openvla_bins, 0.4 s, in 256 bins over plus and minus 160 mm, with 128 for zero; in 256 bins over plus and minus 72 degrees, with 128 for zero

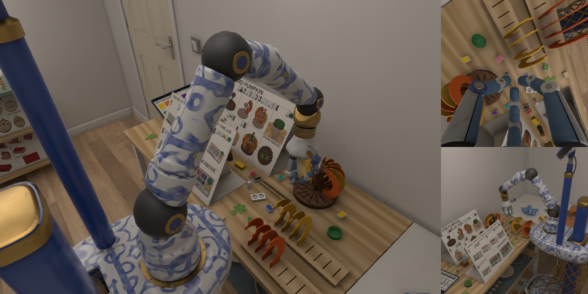R 238 98 903, -1 89 45, -93 -17 33, 14, tips 0 -15 147, 13 8 146, -13 7 146. Base. Camera 821, -6 -80 -60

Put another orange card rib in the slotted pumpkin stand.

101 164 81 129 149 144 26 128 128 128 128 128 128 128 128 128 128 128 128
